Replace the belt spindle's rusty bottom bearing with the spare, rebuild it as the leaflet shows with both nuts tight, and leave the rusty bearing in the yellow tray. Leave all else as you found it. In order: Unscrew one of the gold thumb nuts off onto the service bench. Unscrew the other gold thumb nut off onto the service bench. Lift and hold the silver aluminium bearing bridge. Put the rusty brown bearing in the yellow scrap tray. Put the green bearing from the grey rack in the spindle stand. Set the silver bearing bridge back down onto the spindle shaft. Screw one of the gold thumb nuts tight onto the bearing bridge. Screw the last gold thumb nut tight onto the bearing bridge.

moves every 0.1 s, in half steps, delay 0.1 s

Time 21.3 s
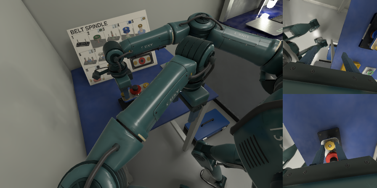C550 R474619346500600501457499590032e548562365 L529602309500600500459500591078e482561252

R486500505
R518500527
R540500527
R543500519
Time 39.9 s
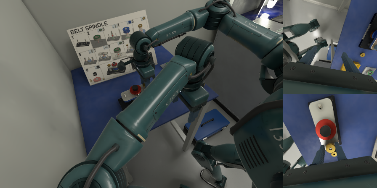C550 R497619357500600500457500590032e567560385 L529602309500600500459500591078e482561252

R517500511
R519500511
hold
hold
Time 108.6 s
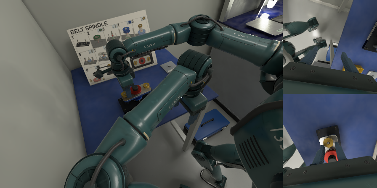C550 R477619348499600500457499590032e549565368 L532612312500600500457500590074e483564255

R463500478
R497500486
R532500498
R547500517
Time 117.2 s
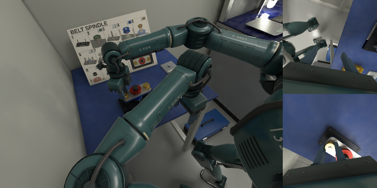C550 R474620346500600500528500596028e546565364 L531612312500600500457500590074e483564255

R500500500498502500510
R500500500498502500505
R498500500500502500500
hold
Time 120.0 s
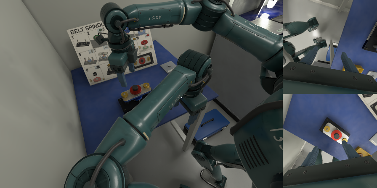C550 R483593344500600500529500596074e553551368 L531612312500600500457500590074e483564255

hold
hold
hold
hold
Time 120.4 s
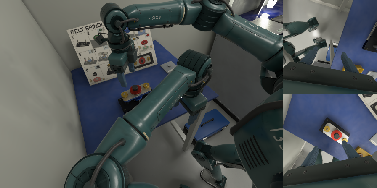C550 R483593344500600500529500596074e553551368 L531612312500600500457500590074e483564255

done
